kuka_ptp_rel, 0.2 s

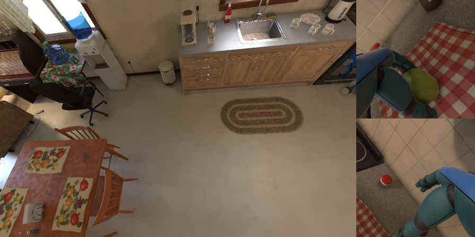R joints 43 74 -20 117 66 -86 44, 557 -295 1249, 0 0 -100, 100 0 0, 96, tips 15 -12 123, 21 106 124, 4 106 125. L joints 54 1 -72 79 17 -73 66, 485 -213 945, 0 0 -100, -92 39 0, 78, tips 15 0 125, 21 -93 125, 4 -92 125. Torso joints 769. Base. Camera -528 2863 2206, 47 -1 -88, -25 -96 -12

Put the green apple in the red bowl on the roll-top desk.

L: GRIP(69.9)
L: SET_thumb({thumb_x 0.1, thumb_y -1.5, thumb_z 0.0})
L: SET_index({index_x 0.0, index_y 3.0, index_z -0.1})
L: SET_middle({middle_x 0.0, middle_y 4.2, middle_z 0.0})
